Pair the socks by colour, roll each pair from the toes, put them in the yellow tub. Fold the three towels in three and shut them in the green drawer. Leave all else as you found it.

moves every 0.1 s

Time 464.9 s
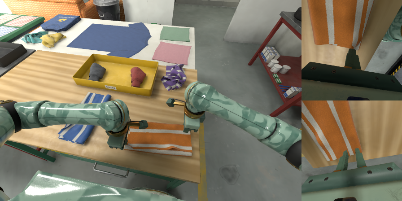C552 R539629314501600500518500598022e598581274 L473632300500600500484500401000e401577298 E510552

R511481507503507500500 L488480512503494499500
R513480509504509500500 L487477515504493499500
R514481509505510500500 L487475516505492499500
R514482509505511500500 L489475517505492499500
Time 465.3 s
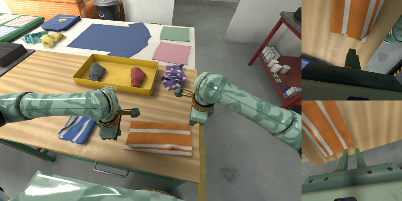C552 R545620318502600506530493595022e603575274 L468622306502600506495507400000e394569298 E510552

R514483509505511500500 L490478517505492499500
R511487507504509500500e506495498 L492482514504493499500
R508491505503507500500 L494486511503495499500
R504495502502504500500 L496492506502497500500
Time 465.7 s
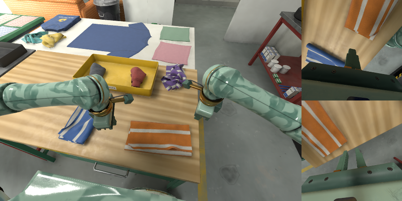C552 R549615321503599512542488590022e606573273 L465615312502599512505512401000e391563297 E510552

hold
L500500500500500500500
hold
hold
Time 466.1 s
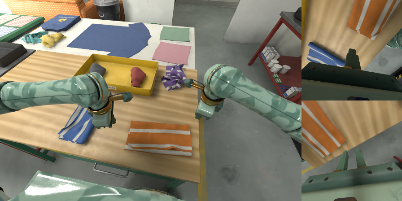C552 R550614321503599513544487589022e607572273 L464614313502599513506513401000e390563297 E510552

hold
B501507506
B503518516
R497499501500500499500 B505530526
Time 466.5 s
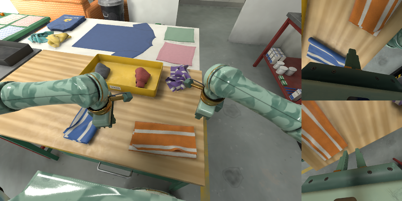C552 R550614321503599513544487589022e608572272 L463613313502599513506513401000e392563298 E510552

B507542536
B508549543
B508553547
B508555548
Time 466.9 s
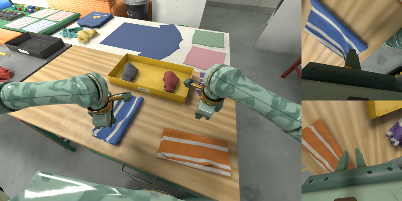C552 R550614321503599513544487589022e610572270 L464614313502599513506513401000e395563298 E510552

B508552545
B507546540
B506538533
B505528524
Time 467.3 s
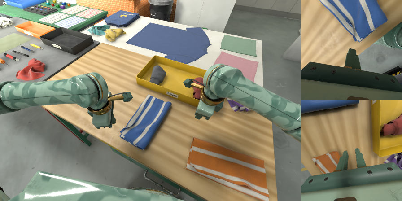C552 R551614321504599513544487589022e609572272 L464614313503599513506513401000e393563298 E510552

B503514513
hold
L504498498
hold
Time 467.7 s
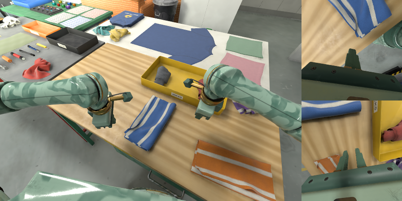C552 R550614321503599513544487589022e606572274 L464613313502599513506513401000e390563298 E510552

hold
hold
hold
R502500499500501500516
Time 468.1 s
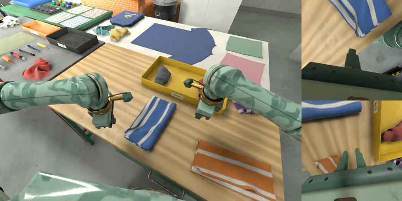C552 R550614321503599513544487589022e606572273 L464614313502599513506513401000e390563298 E510552

R506499499500504500500
R510498499500507501500
R515498498500510501500
R518499498499511501500
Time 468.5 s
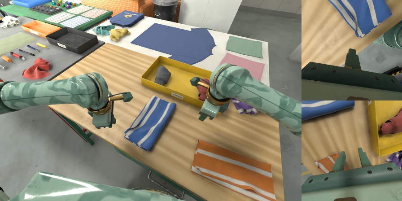C552 R556613321504599512555487583038e610571271 L464614313502599513506513401000e391563298 E510552

R519499498499513502500
R520499499499515502500
R522499499499516501500
R523498499499516501500
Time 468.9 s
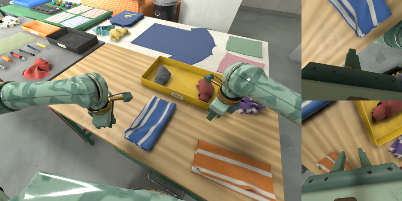C552 R565613320504599510573490568038e615568267 L464614313502599513506513401000e391563298 E510552

R524498499499517502500
R523499499499518502500
R522499500499518501500
R522499501499517501500e508498490
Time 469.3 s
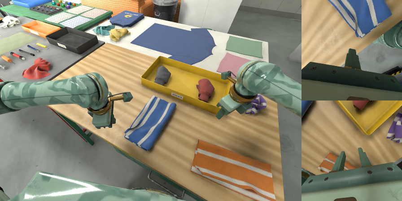C552 R575613320504600508589493546038e620565263 L464614313502599513506513401000e391563298 E510552

R521500501500517502500
R519500501500517502500
R518499502499516501500
R517499503499516501500
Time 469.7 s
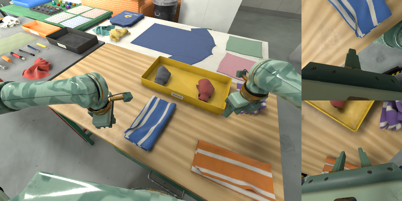C552 R584613321503600505597496522038e623564259 L464614313502599513506513401000e391563298 E510552

R517500504500517501500
R518500504500517501500
R518501504500517501500
R517501504500517501500
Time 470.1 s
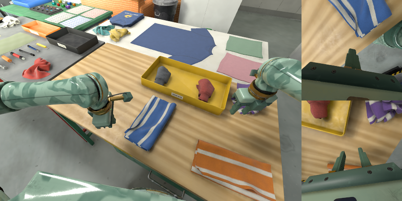C552 R592613323503600504600498496038e624563257 L464614313502599513506513401000e391563298 E510552

R516501504500517501500
R516501505500517501500
R516502505500517500500
R514502505500517500500
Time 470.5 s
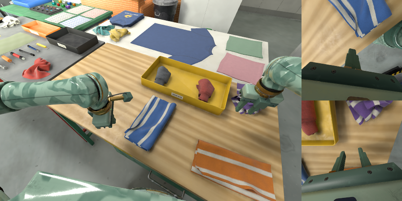C552 R599614325503600503595499469038e625562257 L464614313502599513506513401000e391563298 E510552

R513502506500517501500
R512502506500516501500
R511502506500516501500
R509502506501516501500
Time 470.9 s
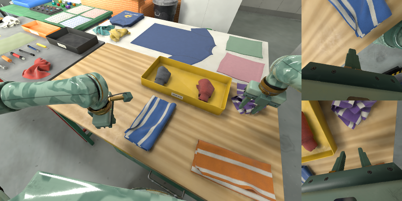C552 R604615328501600503584500446038e625561257 L464614313502599513506513401000e391563298 E510552

R508503507500516500500
R508504507500517500500
R507505507500518500500
R507506507500518501500
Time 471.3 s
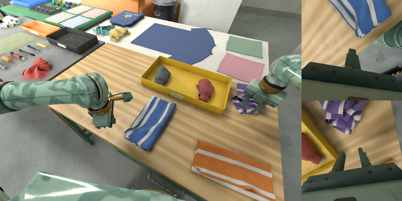C552 R607617331502600502567500425038e624561260 L464614313502599513506513401000e391563298 E510552

R508507508500518501500
R508507508500518500500
R507507507500517500500
R506507507500516501500
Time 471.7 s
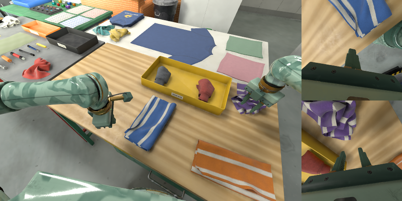C552 R610621334501600501547500412038e621562262 L464614313502599513506513401000e391563298 E510552

R505507506500515501500
R505506505500514500500
R504506505500513500500
R504505505500511500500
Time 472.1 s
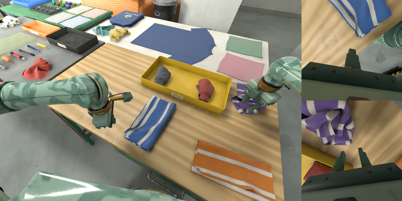C552 R613624337500600500524500403038e619563265 L464614313502599513506513401000e391563298 E510552

R503504503500508500500
R502503502500506500500
hold
R500500500
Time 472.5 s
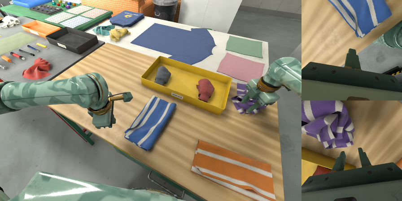C552 R614625338500600500517500401038e618563266 L464614313502599513506513401000e391563298 E510552

hold
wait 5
R499504502500499500497
R500509505499499500500
R500512506499499500500
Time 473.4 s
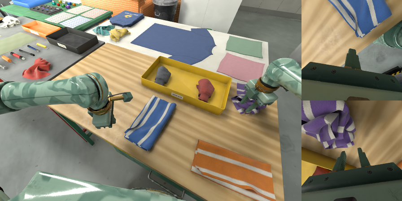C552 R613627339500600500518500402035e617564268 L464614313502599513506513401000e391563298 E510552

R501513507500498500500
R502513506500498499500
R502513505
R503512503
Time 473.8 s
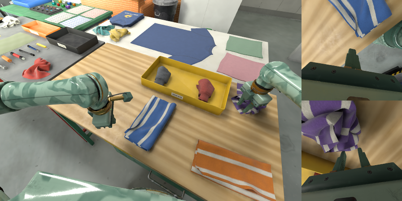C552 R614633342500600499520499402035e612566272 L464614313502599513506513401000e391563298 E510552

R504510502
R504508501
R502507500
R501506500
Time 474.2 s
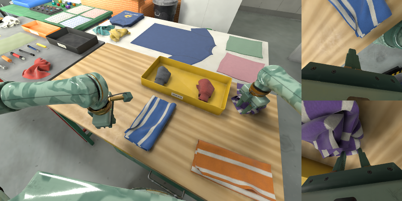C552 R616638343501600499520499402035e610568273 L464614313502599513506513401000e391563298 E510552

R500505500
R500503499
R500504499
hold
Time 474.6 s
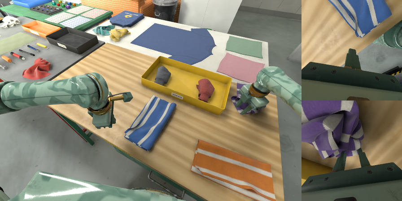C552 R616639343501600500520499402035e610568273 L464614313502599513506513401000e391563298 E510552

hold
hold
R500503500499500501490
R499503500499500501490
R499504500499500500497
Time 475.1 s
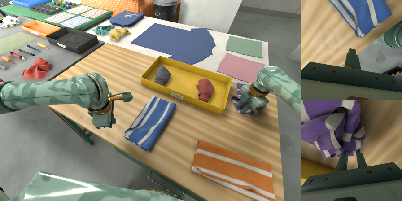C552 R616639343500600500520500402022e610568273 L464614313502599513506513401000e391563298 E510552

hold
hold
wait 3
R500503499499499500490
R500503500
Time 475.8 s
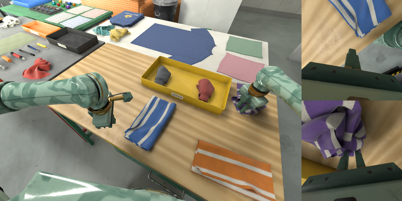C552 R616639344501600500520500402020e609568274 L464614313502599513506513401000e391563298 E510552

hold
hold
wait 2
R500503500499500500494
R500503501499500500494
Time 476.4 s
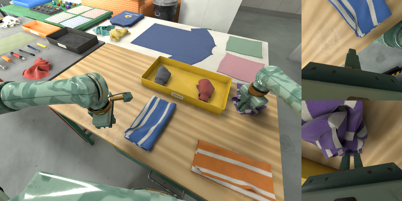C552 R616639344501600499521499402012e609568274 L464614313502599513506513401000e391563298 E510552

R499503501500500501494
hold
R500503499
R500503499499500500500
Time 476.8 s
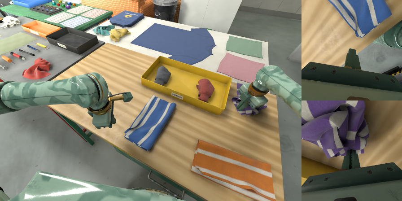C552 R616639344500600500521500402002e609568274 L464614313502599513506513401000e391563298 E510552

R500503498499501500495
hold
hold
R499495498
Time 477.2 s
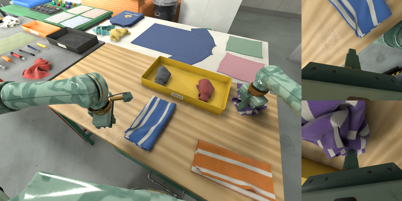C552 R616638344500600500520500402000e609568274 L464614313502599513506513401000e391563298 E510552

R498488497
R498489498
hold
hold
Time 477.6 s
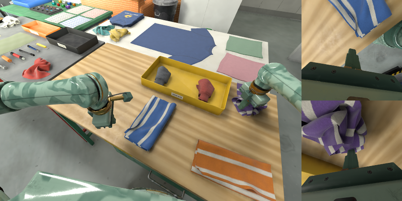C552 R615635344500600499520499402000e610567273 L464613313502599513506513401000e391563298 E510552

hold
hold
R500497498500500500535
R499495496
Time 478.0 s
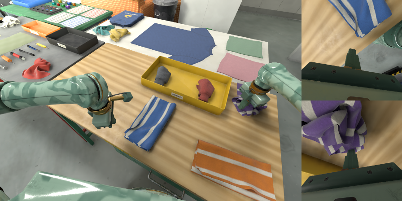C552 R615635343500600499520499402006e611567273 L464614313502599513506513401000e391563298 E510552

R499494495
R500493494
R499493494501500500500
R499494495
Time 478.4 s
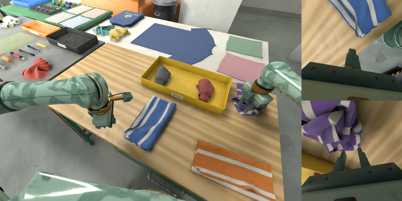C552 R614632341500600500520500402035e614566270 L464614313502599513506513401000e391563298 E510552

R499495496
R500495496
hold
hold
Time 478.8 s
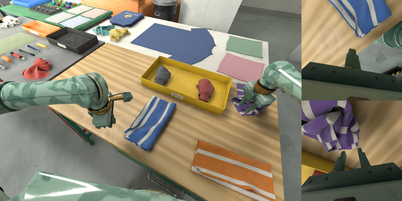C552 R614630340500600500520500402035e616566268 L464614313502599513506513401000e391563298 E510552

hold
R499503500500498500500
R499506499500497500500
R499509499500496500500
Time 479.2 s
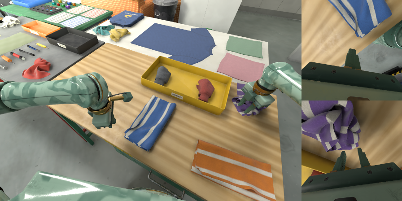C552 R614632340500600500522500403035e615566268 L464614313502599513506513401000e391563298 E510552

R498510499500496500500
R498509499500497500500
R500508499
R500507500
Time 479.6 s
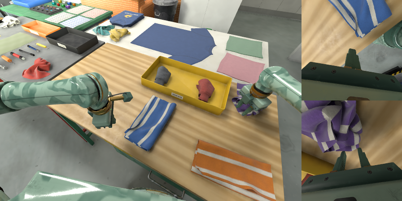C552 R614636339500600500527500404035e614568268 L464614313502599513506513401000e391563298 E510552

R500506500
R501506500
R501505500
R501504500
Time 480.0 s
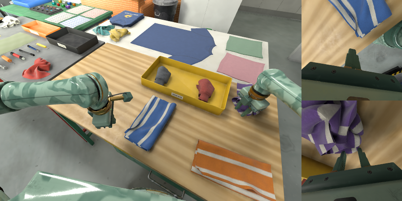C552 R614639340500600500527500404035e613569269 L464614313502599513506513401000e391563298 E510552

R501503500
hold
hold
R501503500500500500490
